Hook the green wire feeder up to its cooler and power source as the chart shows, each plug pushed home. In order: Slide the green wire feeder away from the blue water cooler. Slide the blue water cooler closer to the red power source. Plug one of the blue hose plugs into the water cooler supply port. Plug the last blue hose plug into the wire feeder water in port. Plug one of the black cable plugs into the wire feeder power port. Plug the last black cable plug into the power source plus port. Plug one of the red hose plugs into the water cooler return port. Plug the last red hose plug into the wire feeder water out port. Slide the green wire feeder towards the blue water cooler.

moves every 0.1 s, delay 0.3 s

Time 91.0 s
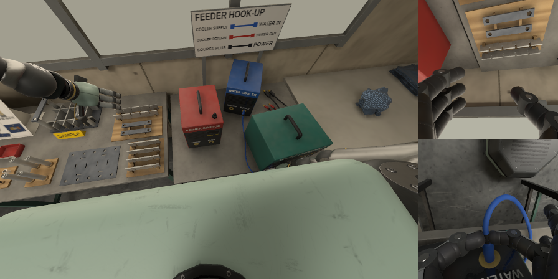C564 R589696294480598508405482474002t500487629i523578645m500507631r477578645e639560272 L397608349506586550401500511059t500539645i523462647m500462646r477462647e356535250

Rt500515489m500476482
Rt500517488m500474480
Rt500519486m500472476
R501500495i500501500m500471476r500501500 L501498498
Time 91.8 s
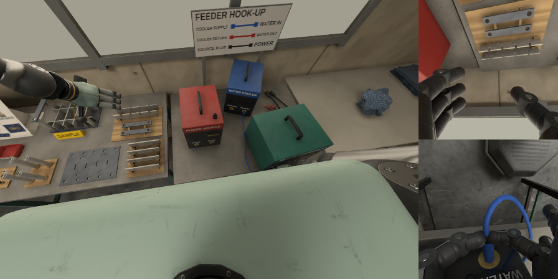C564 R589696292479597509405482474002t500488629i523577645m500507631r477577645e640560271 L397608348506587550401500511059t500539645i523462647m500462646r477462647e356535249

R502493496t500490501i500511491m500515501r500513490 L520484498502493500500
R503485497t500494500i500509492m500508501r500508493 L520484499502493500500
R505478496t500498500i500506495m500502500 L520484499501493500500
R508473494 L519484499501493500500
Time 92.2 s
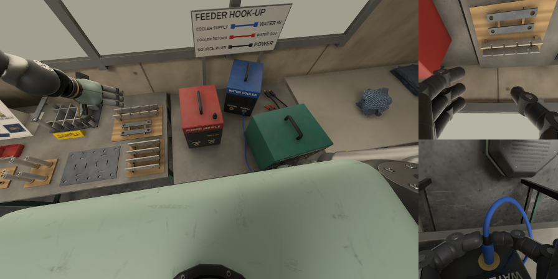C564 R589696292479597508405482474013t500483629i523593637m500514630r477594636e640560271 L403603348502585552400500504059t500539645i523462647m500462646r477462647e357533252

R516466493501500499500 L519484499502493501500
R524460496501500498500 L519485498502494501500
R531459501501500497500 L520484498502494500500e515480521
R535460505501499497500 L520485498502493500500e518475521
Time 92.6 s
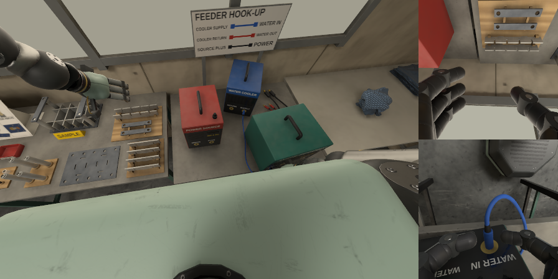C564 R592687290479597509405482474026t500477629i523603629m500521631r477602629e642553264 L411597348497584554400500493059t500539645i523462647m500462646r477462647e360527260

R535461509502499496500 L518487499501494500500e520472518
R533459512503499496500 L515489499501495500500e519473513
R530457513503499496500 L511491499501496500500e516478510
R527457512503499496500 L507494499501497500500e512485507
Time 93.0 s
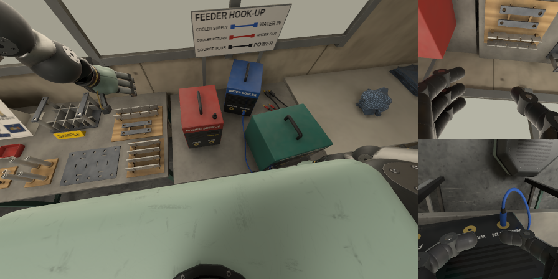C564 R604670291483598510405486473026t500477629i523603629m500521630r477602629e644539247 L420590348491582556401500484059t500539645i523462647m500462646r477462647e367519269

R522454515504498496500
R515454519505497497500 L499498498500500500500
R504457525505497498500 L498499498
R492461529505497498500
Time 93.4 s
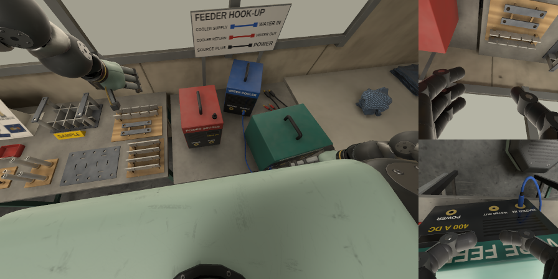C564 R618652297489598515405493471026t500477629i523603629m500521630r477602629e641530234 L425587348487582556403500477059t500539645i523462647m500462646r477462647e373509273

R479467532504497499500
R471473532503498501500e506512520
R465477533503498501500e508516525
R463479534504497501500
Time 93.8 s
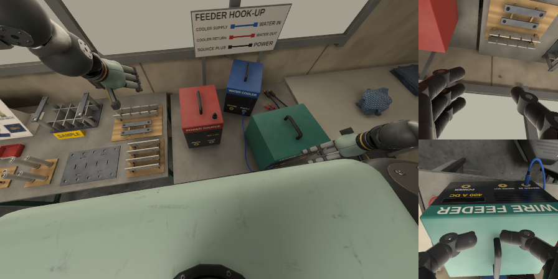C564 R621633308492597522406499466026t500477629i523603629m500521630r477602629e639525229 L425586348487582556403500477059t500539645i523462647m500462646r477462647e374509274

R462478534504497501500
R462476535503498502500
R463477534503498502500
R462477535503497501500
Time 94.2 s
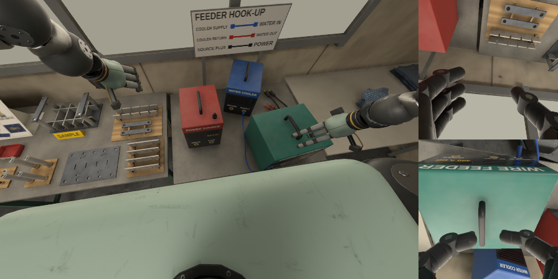C564 R607623322490596526407500463026t500477629i523603629m500521630r477602629e642531239 L425586348487582556403500477059t500539645i523462647m500462646r477462647e374508273

R462478533503497501500
R461478532503498501500
R462478532503498501500
R463478531504497501500e484512550
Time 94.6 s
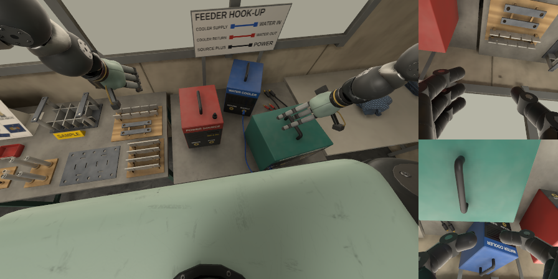C564 R591613338486595530409500459026t500477629i523603629m500521630r477602629e643539258 L425586348487582556403500477059t500539645i523462647m500462646r477462647e374508273

R465479530504497501500e483500544
R466479529503498501500e482492540
R469482526503498502500e482489534 Le500501500
R473483523e483487528
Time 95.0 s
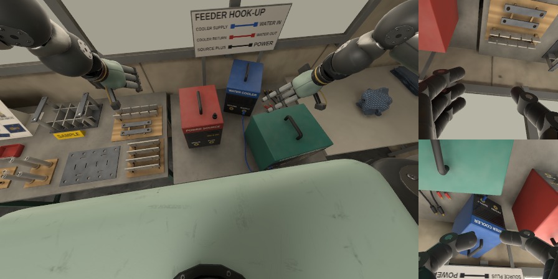C564 R575604352483593533410500456026t500477629i523603629m500521630r477602629e638548279 L425587348487582556403500477059t500539645i523462647m500462646r477462647e374508273

R480487517502499501500e487487520
R484490513502498501500e490488514
R491495506
hold
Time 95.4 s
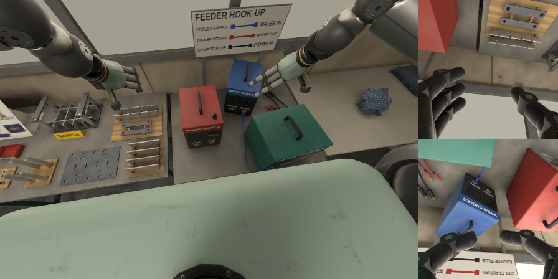C564 R562597364480591536412500453026t500477629i523603629m500521630r477602629e631543294 L425587348487582556403500477059t500539645i523462647m500462646r477462647e374508273

hold
hold
hold
L499500499
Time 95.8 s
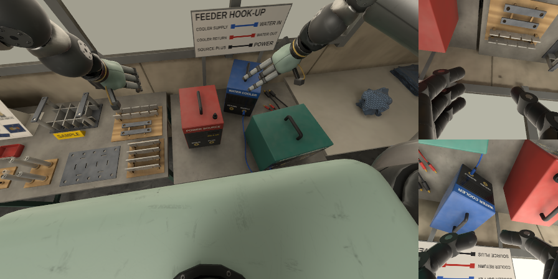C564 R558594368479590537412500452026t500477629i523603629m500521630r477602629e628540297 L425586347487582556403500477059t500539645i523462647m500462646r477462647e374508273

L498500499
hold
hold
hold
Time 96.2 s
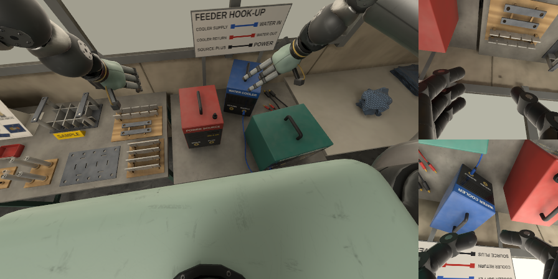C564 R557594368479590537413500452026t500477629i523603629m500521630r477602629e628540297 L425587348487582556403500477059t500539645i523462647m500462646r477462647e374508273

B500499500
B503494499
R500499499 B506487496
B510478494
B513470492
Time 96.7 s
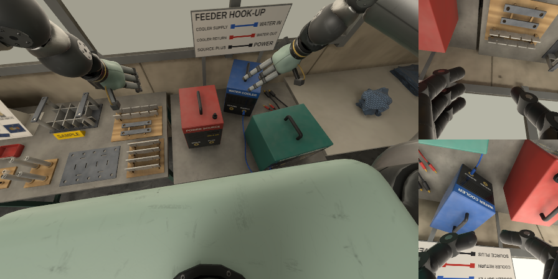C564 R558594368479590537413500452026t500477629i523603629m500521630r477602629e628540297 L425587348487582556403500477059t500539645i523462647m500462646r477462647e374509272

B516463491
B519457489
B522451487
L499499497 B524445485
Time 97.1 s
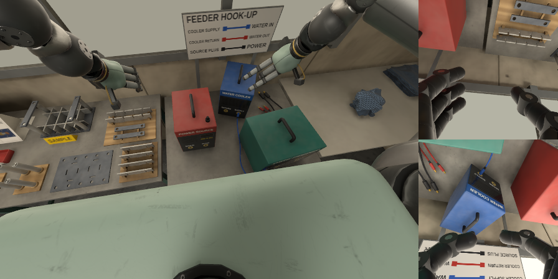C564 R558594369479590537412500452026t500477629i523603629m500521630r477602629e628540297 L426587348487582556403500477059t500539645i523462647m500462646r477462647e373509272

B525441485
B526440484
B528438483
B529435482
